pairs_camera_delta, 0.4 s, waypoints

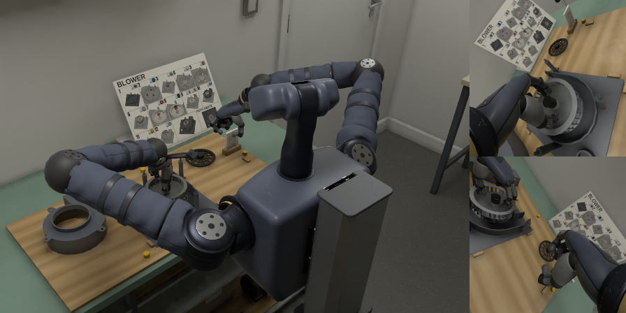R -24 -67 1620, -2 82 57, -95 -19 23, 18, tips 17 23 106, 17 70 108, 6 43 74, -10 40 66, -21 39 60. L -213 88 1520, -2 83 56, 5 56 -82, 47, tips 15 -15 124, 24 -78 125, 7 -78 125, -9 -40 66, -22 -39 59. Base. Camera 1050, 2 -82 -57

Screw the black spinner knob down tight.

R: position x=+0 y=+0 z=+0 rotation rx=+0.0 ry=-0.1 rz=+0.1 grip=+1 thumb thumb_x=+0 thumb_y=+0 thumb_z=+1 index index_x=+0 index_y=+0 index_z=+0 middle middle_x=+0 middle_y=+0 middle_z=+0 ring ring_x=+0 ring_y=+0 ring_z=-1 little little_x=+0 little_y=+0 little_z=+0 | L: position x=-1 y=-2 z=+1 rotation rx=+1.5 ry=-37.6 rz=-26.2 grip=-1 thumb thumb_x=+0 thumb_y=+0 thumb_z=+0 index index_x=+0 index_y=+1 index_z=+0 middle middle_x=+0 middle_y=+0 middle_z=+0 ring ring_x=+0 ring_y=+0 ring_z=+0 little little_x=+1 little_y=-1 little_z=-1 | base forward=+0 left=+0 turn_left=+0.0
